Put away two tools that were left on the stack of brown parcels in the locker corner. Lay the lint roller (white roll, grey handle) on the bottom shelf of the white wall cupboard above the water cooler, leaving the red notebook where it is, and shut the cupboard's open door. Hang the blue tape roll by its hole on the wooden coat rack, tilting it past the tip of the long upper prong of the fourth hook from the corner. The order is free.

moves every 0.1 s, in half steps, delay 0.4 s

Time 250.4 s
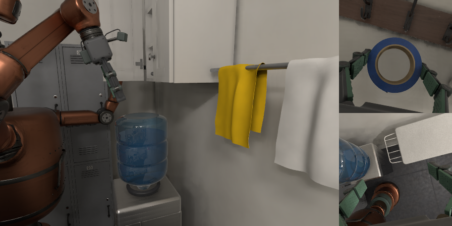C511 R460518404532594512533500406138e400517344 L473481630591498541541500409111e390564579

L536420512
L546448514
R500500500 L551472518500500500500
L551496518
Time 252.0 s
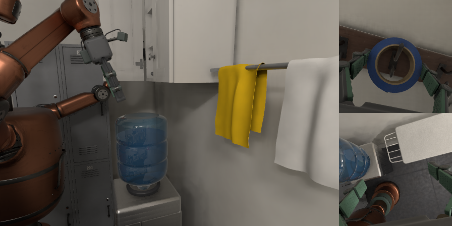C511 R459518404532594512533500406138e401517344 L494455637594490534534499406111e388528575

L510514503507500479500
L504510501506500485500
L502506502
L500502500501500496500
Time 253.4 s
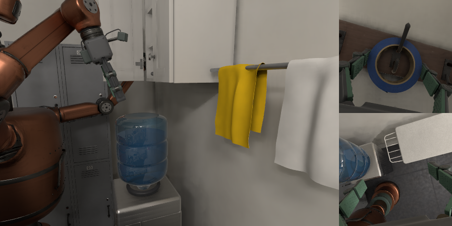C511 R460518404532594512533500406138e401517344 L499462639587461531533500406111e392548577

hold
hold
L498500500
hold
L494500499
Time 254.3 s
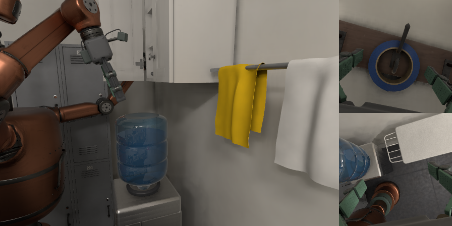C511 R460518404532594512533500406138e401517344 L498462639587461531533500406138e392548577

L420498459488510503460e499548506
L407494447485516496460e500556502
L397490436482520486460
L399484430479526480460
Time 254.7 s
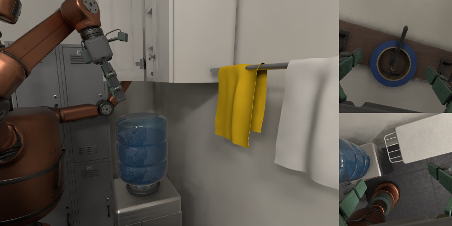C511 R460518404532594512533500406138e401517344 L493462636588465531533499406138e391552577

L408478425479530474460
L425480416481532474460
L444490408483534474460
L458508402489538475460
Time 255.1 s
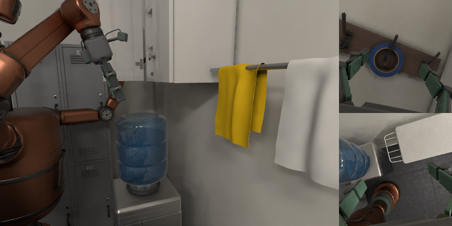C511 R459518404532594512533500406138e401517344 L477461627590464526524488404113e391562578

L466528401493540477460
L459548408497542478460e491590473
L447560412501542478460
L437568415503544477460
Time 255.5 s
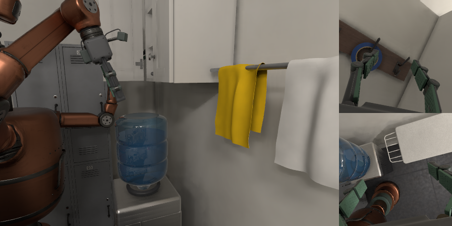C511 R459518404532594512533500406138e401517344 L464459612587453514502475403076e393571574

L435570415503544477460
L435572417503544477464
L433574417503544477500e453600482
L431574416503544477500e451596476
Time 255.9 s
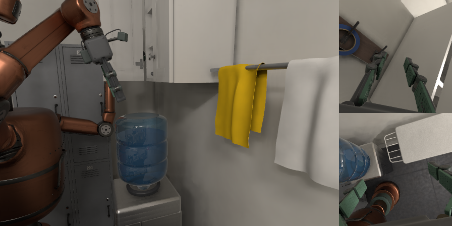C511 R460518404532594512534500406138e401517344 L454469593580440491472475407036e390591568

L429574416503544477500e452588470
L429572416503544477500e453582463
L431574414505544477500e456576455
L434570419503542477500e464564450
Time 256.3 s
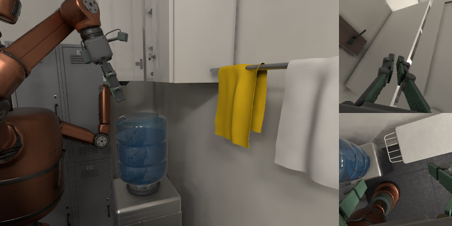C511 R460518404532594512533500406138e401517344 L444481581568432474449481416004e385605565

L439562429504538479500e469552447
L451548444502532484500
L465534460503524488500
L479520474503516492500
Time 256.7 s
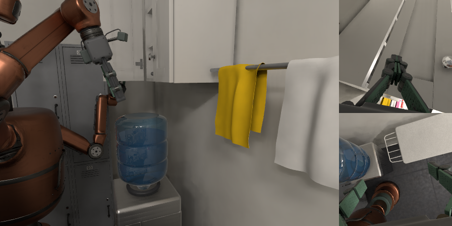C511 R459518404532594512533500406138e401517344 L432494565550425457427490432000e376621558

L491510489
hold
hold
hold
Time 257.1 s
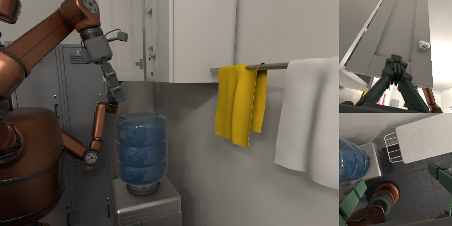C511 R459518404532594512533500406138e401517344 L423503555534421449416499446000e371629548

L501498496
L504498487
L511498476500498500500
L518498464502496502500
L524498453506492503500
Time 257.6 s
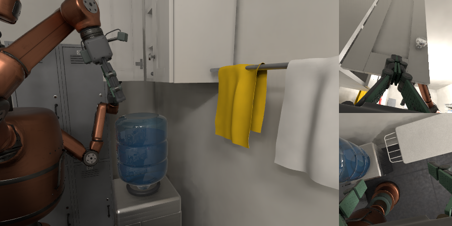C511 R459518404532594512533500406138e401517344 L423503555532421448415500448000e371629548

L529498442509486507500
L535498437513478510500e504500487
L540498433516474514500e508496487
L545496436518470516500e515490488
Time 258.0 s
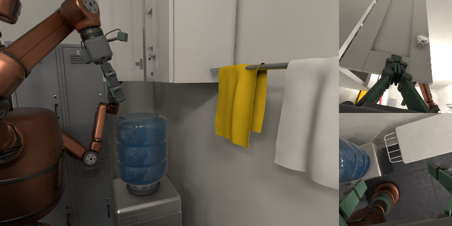C511 R459518404532594512533500406138e401517344 L426503550533422448416500446000e372629546

L549494442518468516500e520484485
L556492449516468518500e528476480
L563494456517468520500e535470474
L570494465515468520500
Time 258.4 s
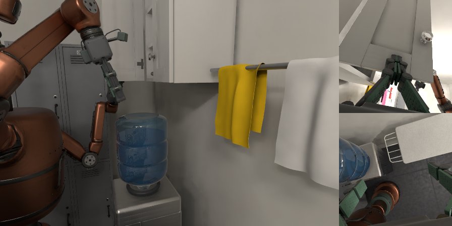C511 R459518404532594512533500406138e401517344 L431503540543427447422500437000e373629544

L573494475515468520500
L572496483512470519500
L569496489512472519500
L560498497508476517500
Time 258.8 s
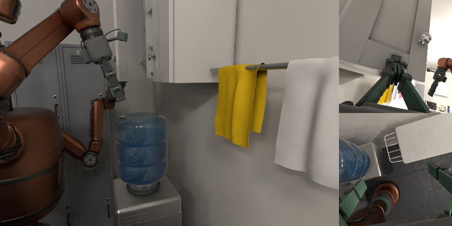C511 R459518404532594512533500406138e401517344 L443501530563440450438500422000e379624540

L550500500506480513500e524470479
L538500501503486510500e518478482
L527498503503490508500e515482488
L516498502503492506500
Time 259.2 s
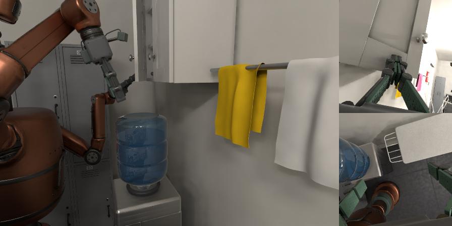C511 R460518404532594512533500406138e401517344 L454501527576451457451500413000e384618537

L508500503
L498500502
L488500503
L472500505
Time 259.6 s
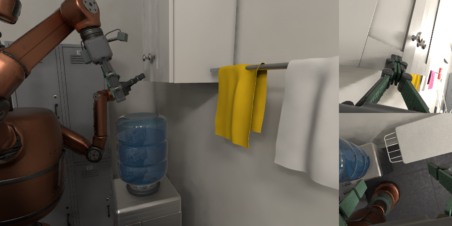C511 R460518404532594512533500406138e401517344 L462501527583458464460499409000e388614535

L455502512500500500540
L436506518500500500540
L424508521500500500540
L422510524500500500540
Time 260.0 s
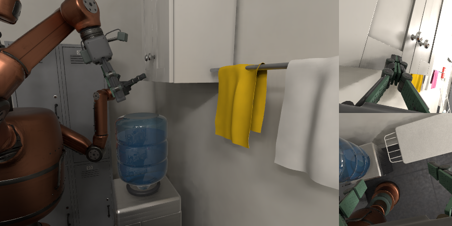C511 R460518404532594512533500406138e401517344 L463501527584459465462500408000e388613534

L428510523500500500540e486514520
L446508519500500500540e490510515
L462506515500500500540e494506513
L481502508502500500540e497502510
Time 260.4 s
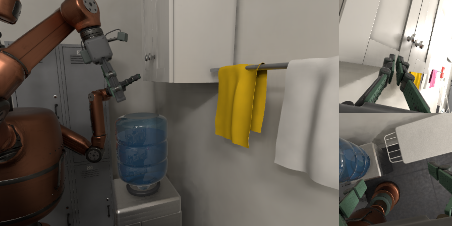C511 R459518404532594512533500406138e401517344 L451502530584459466462499408014e385616538

L492502503502500500540
L498500500500502500536
hold
hold
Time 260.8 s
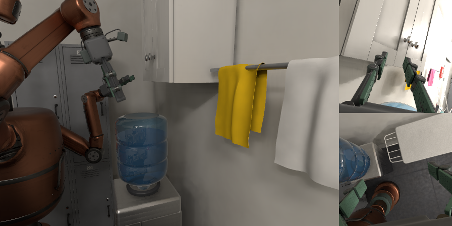C511 R459518404532594512533500406138e401517344 L441503533585459466462499407049e384618540

hold
hold
hold
hold
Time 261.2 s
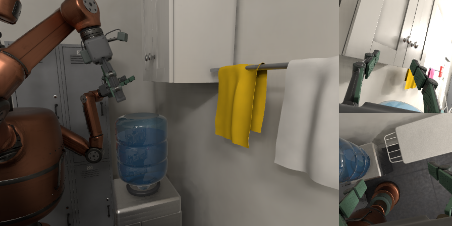C511 R460518404532594512533500406138e401517344 L441503533584459465462500408085e384618541

hold
hold
hold
hold
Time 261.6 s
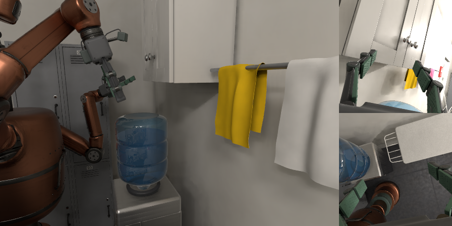C511 R460518404532594512533500406138e401517344 L441503533584459465462499408090e384618541

hold
hold
hold
hold
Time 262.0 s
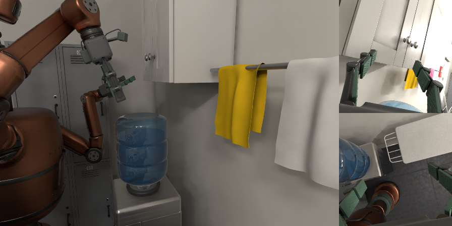C511 R460518404532594512533500406138e401517344 L441503533584459465462499408090e384618541

done
